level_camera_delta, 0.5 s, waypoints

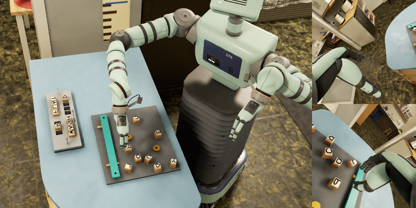R -35 1202 950, 0 100 0, 9 0 -100, 34, tips 13 16 105, 18 62 106, 4 63 105. L 353 973 841, 0 100 0, 63 0 78, 81, tips 13 10 103, 18 -89 104, 3 -90 105. Base. Camera 1308, 5 72 69, 100 -8 0

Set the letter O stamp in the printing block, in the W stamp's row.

R556510478500466500499t500500500i500500500m500500500 L500500500500500500500 B500500500
